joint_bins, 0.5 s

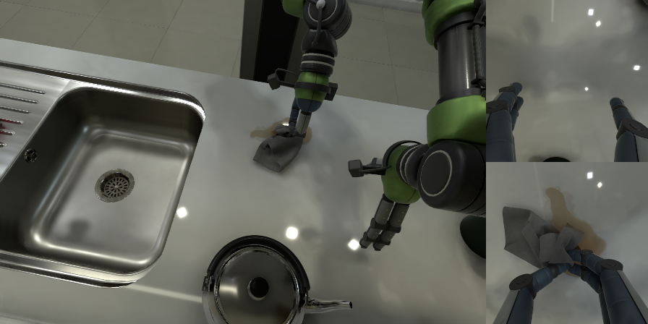R joints -49 3 84 -42 -59 -117, 443 80 919, 14 0 -99, -99 0 -14, 0, tips 0 -4 140, 12 8 144, -12 8 144. L joints 0 39 36 0 -115 0, 600 221 944, 0 0 -100, -100 0 0, 126, tips 0 75 145, 12 -74 147, -12 -74 147. Torso joints 816. Camera 849 -5 1410, -53 -3 -85, -17 98 6

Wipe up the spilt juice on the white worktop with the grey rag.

113 149 101 120 122 145 0 128 128 128 128 128 128 128 128 128 128 128 128 128 128 128 255 128 128 128 128 128 128 128 128 128 128
